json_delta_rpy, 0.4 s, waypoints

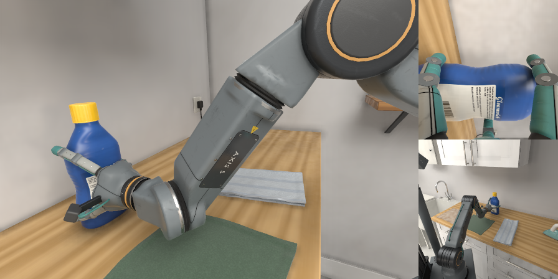R 511 656 113, 76 65 0, 32 -38 87, 142, tips 0 -87 144, 71 41 146, -71 41 146. Camera 29 522 304, 92 -28 -28, -31 -95 -6

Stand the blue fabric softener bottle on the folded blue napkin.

{"arm": {"position": {"x": 0.2, "y": 0.1, "z": -0.1}, "rotation": {"roll": -0.1, "pitch": -0.1, "yaw": 0.0}, "grip": 0.85, "thumb": {"thumb_x": 0.0, "thumb_y": 18.0, "thumb_z": 5.5}, "index": {"index_x": -19.8, "index_y": -11.7, "index_z": 3.1}, "middle": {"middle_x": 14.5, "middle_y": -9.0, "middle_z": 5.1}}}
